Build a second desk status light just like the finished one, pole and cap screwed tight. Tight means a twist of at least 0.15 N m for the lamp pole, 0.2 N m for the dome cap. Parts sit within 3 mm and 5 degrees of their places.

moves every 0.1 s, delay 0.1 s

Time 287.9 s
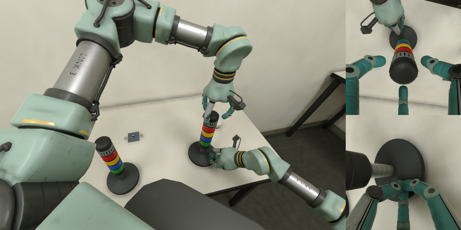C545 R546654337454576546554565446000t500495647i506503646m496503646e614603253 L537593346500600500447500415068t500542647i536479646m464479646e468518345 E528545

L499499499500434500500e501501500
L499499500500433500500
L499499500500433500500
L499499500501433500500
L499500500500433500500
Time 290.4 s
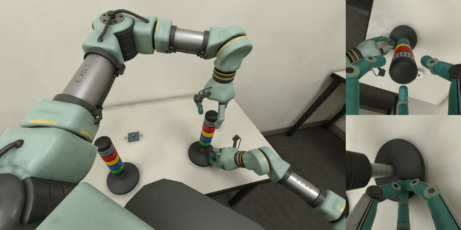C545 R546654337454576546554565446000t500495647i506503646m496503646e614603253 L537592346500600500406500533068t500542647i536479646m464479646e467528348 E528545

L499499500500474500500
L499499500
hold
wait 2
Lt500495500i496502500m504503500
hold
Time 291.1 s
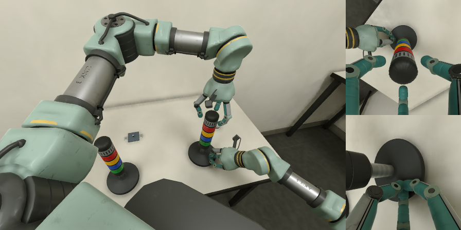C545 R546654337454576546554565446000t500495647i506503646m496503646e614603253 L537593346500600500400500503068t500542647i536479646m464479646e467530349 E528545

Lt500495500i496503500m504502500
Lt500495500i496503500m504502500
Lt500495500i496503500m504502500
Lt500495500i496502500m504502500
Lt500495500i496502500m504502500
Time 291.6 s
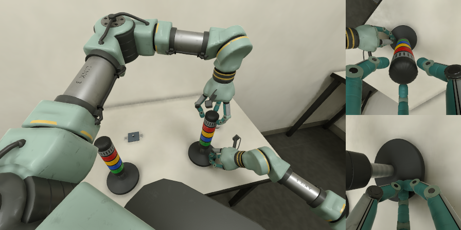C545 R546654337454576546554565446000t500495647i506503646m496503646e614603253 L537593346500600500400500503053t500534647i530483646m469482646e467530349 E528545

Lt500499500i496502500m504502500
Li496502500m504502500
Lt500498500i499500500m500501500
Lt500491497i492505497m508505497
Lt500484494i484510493m516509493
Lt500480492i478513489m522512489
Lt500482493i479513490m521512490
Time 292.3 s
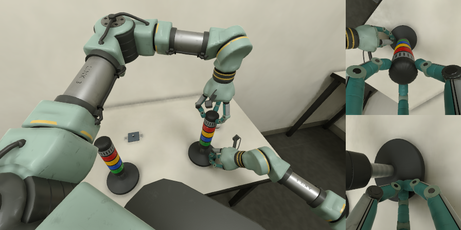C545 R546654337454576546554565446000t500495647i506503646m496503646e614603253 L537593346500600500400500503044t500530646i526485646m474485646e467530349 E528545

hold
hold
Lm520513491
hold
L500497499
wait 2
L500496500500506499500
L500496500500512499500
L499497500500522500500
L499497500500528500500
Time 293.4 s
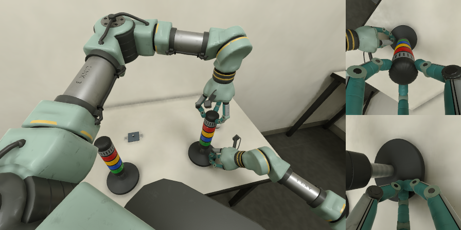C545 R546654337454576546554565446000t500495647i506503646m496503646e614603253 L537593346500600500400500509043t500529646i525485646m475485646e466530349 E528545

L500497500500533500500
L500497500500534500500
L499497499500535500500
L499497499500535500500e501492498
L499497500500535500500
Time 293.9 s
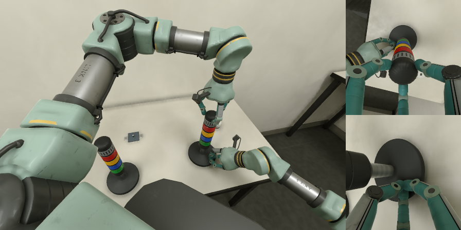C545 R546654337454576546554565446000t500495647i506503646m496503646e614603253 L536593346500600500415500552043t500529646i525485646m475485646e467528348 E528545

L500497500500535500500
L500497500499535500500
L500497499500535500500
L499497499500534500500
L499497499500534500500
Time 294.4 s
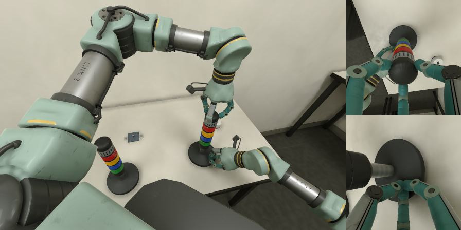C545 R546654337454576546554565446000t500495647i506503646m496503646e614603253 L536593346500600500452500588043t500529646i525485646m475485646e467526348 E528545

L499497500500535500500
L500497500500535500500
L500497499500535500500
L500497499500535501500i481514490
L500497500500535501500
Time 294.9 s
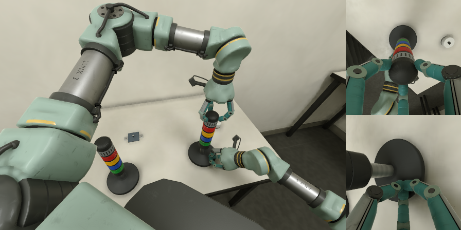C545 R546654337454576546554565446000t500495647i506503646m496503646e614603253 L536593346500600500501500600043t500529646i525485646m475485646e467525347 E528545

L500497500500535500500
L499497500500534500500
L499497500500535500500
L499497500500535500500
L500497500500535500500
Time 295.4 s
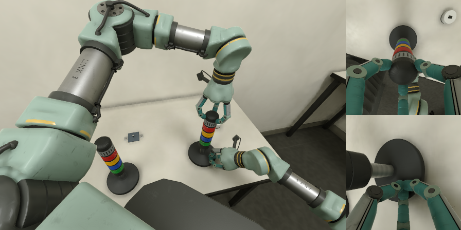C545 R546654337454576546554565446000t500495647i506503646m496503646e614603253 L536593346500600500550500587043t500529646i525485646m475485646e467524347 E528545

L500497500500535500500
L500497500500534500500
L499497500500529500500
L499497500500523500500
hold
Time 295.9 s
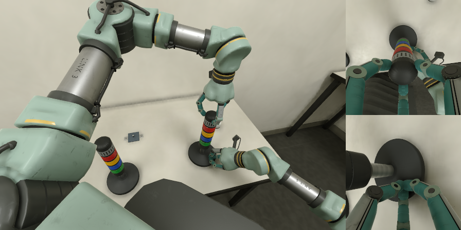C545 R546654337454576546554565446000t500495647i506503646m496503646e614603253 L536593346500600500586500552043t500529646i525485646m475485646e467523347 E528545

hold
L500497500501502500500i481515490
hold
hold
L500497500500503500500
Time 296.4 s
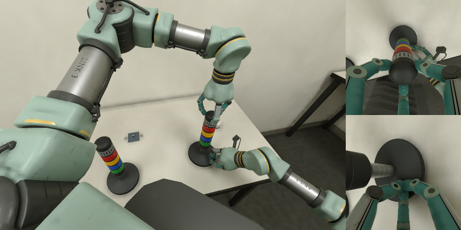C545 R546654337454576546554565446000t500495647i506503646m496503646e614603253 L536593346500600500591500541043t500529646i525485646m474486646e467522346 E528545

L500497500500507501500
L500497500500513501500i482516490
L500497500500517500500
L500497500500519500500
L499497500500520500500
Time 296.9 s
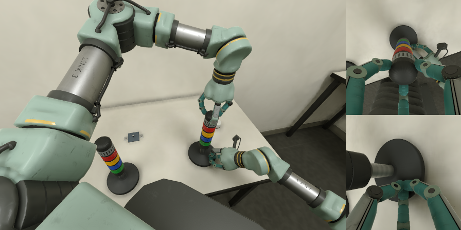C545 R546654337454576546554565446000t500495647i506503646m496503646e614603253 L537593346500600500595501530043t500529646i525485646m474486646e467522346 E528545

L500497499501520500500
L500497499501520500500
L500497499500517500500
L500497499500513500500
L500497499500508500500
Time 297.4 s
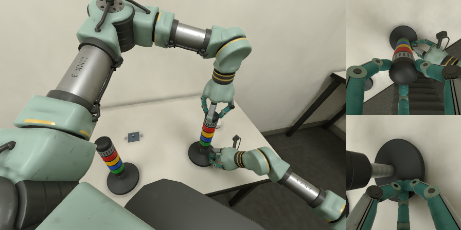C545 R546654337454576546554565446000t500495647i506503646m496503646e614603253 L537593346500600500600500502043t500529646i525485646m475486646e467521346 E528545

hold
Li482517490
hold
hold
L500497500500504500500
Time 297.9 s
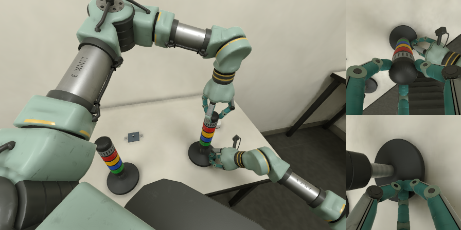C545 R546654337454576546554565446000t500495647i506503646m496503646e614603253 L537593346500600500600500496043t500529646i525485646m475486646e467521346 E528545

L500497500500508500500
L499497500500514500500
L499497499501519500500
L499496499501522500500
L500496499501523500500
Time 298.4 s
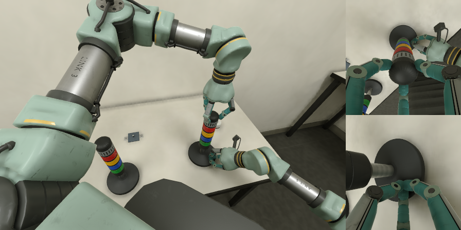C545 R546654337454576546554565446000t500495647i506503646m496503646e614603253 L537593346500600500598500483043t500529646i525485646m475486646e467521346 E528545

L500496499500523500500
L500496500500523500500
L500496500500523500500
L500496499500522500500
L500496499501519500500
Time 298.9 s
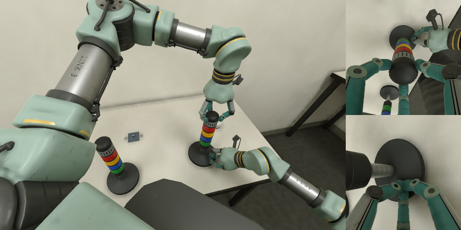C545 R546654337454576546554565446000t500495647i506503646m496503646e614603253 L537593346500600500587500451043t500529646i525485646m474486646e467521346 E528545

L500496499501515500500i483518490m521511490
hold
L500496499500505500500
hold
hold
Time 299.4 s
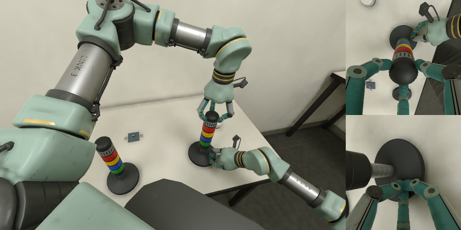C545 R546654337454576546554565446000t500495647i506503646m496503646e614603253 L537593346500600500576500435043t500529646i525485646m474486646e468520346 E528545

hold
L500496499500502500500
L500496500500504500500
L500496500500507500500
L500496500501510500500
L500496499501510500500
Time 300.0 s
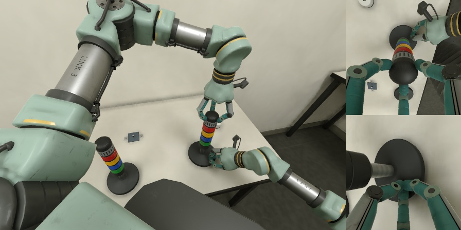C545 R546654337454576546554565446000t500495647i506503646m496503646e614603253 L537593346499600500573500432043t500529646i525485646m474486646e468520346 E528545

L500496499501508500500t500483494m522510490
L500496499500505500500
hold
hold
hold
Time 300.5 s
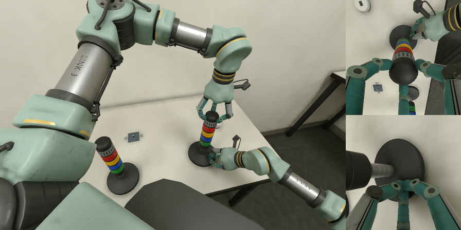C545 R546654337454576546554565446000t500495647i506503646m496503646e614603253 L537593346499600500567500425043t500529646i525485646m474486646e468520346 E528545

L500496499500505499500
L500496499500509499500
L500496499501516500500
L500496499501520500500
L500496499501523500500
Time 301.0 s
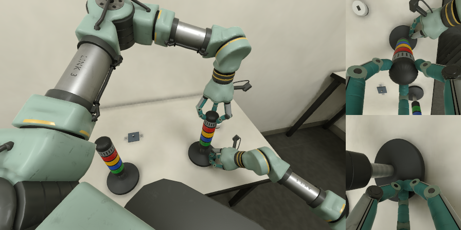C545 R546654337454576546554565446000t500495647i506503646m496503646e614603253 L537593346500600500558500418043t500529646i525485646m474486646e467520346 E528545

L500496500500524500500
L500497500500524500500
L500497500500524500500i484519489m522509490
L500497500500521500500
L500496500500517500500
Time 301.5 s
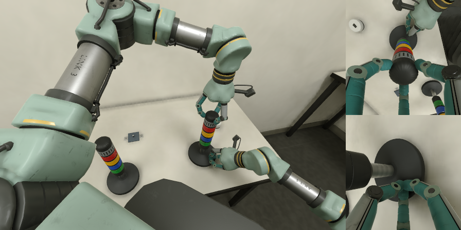C545 R546654337454576546554565446000t500495647i506503646m496503646e614603253 L537593346500600500528500404043t500530646i525486646m474486646e468520345 E528545

hold
hold
hold
hold
L499496499501505500500
L499497499501510500500i484517491m523508490
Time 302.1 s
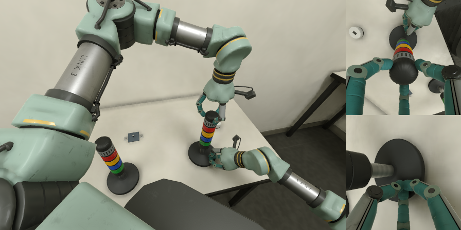C545 R546654337454576546554565446000t500495647i506503646m496503646e614603253 L537593346500600500518500402043t500530646i525487646m474487646e468519345 E528545

L499497499501517500500
L500497500500521500500
L500497500500524500500
L500497500500524500500
L499497499501525500500
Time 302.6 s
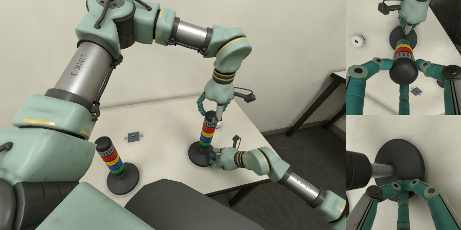C545 R546654337454576546554565446000t500495647i506503646m496503646e614603253 L537593346500600500496500400043t500530646i525487646m473487646e468519345 E528545

L499497499501524500500i484516490m524506489
L499497499500521500500
L499497500500517500500
L499497500500511500500
hold
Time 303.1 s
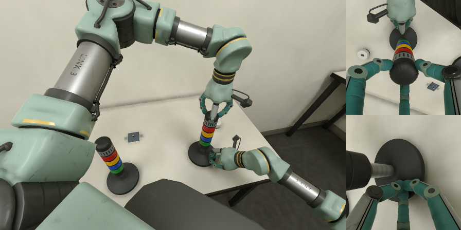C545 R546654337454576546554565446000t500495647i505503646m496503646e614603253 L537593346500600500465500406043t500530646i524486646m473487646e468519345 E528545

hold
Li486518490m526506489
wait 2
L499496500501503500500
L499496500501505500500
L499496500501508500500
L499496500500510499500m526505489
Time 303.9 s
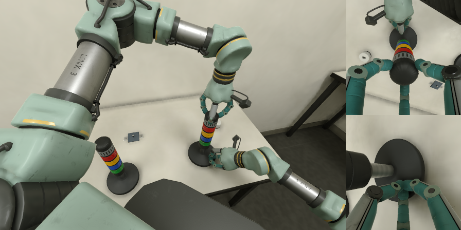C545 R546654337454576546554565446000t500495647i506503646m496503646e614603253 L537593346500600500461500408043t500530647i524486646m473487646e468519345 E528545

L499496500500510499500
L499497500500509500500
L499497500501506500500
hold
hold
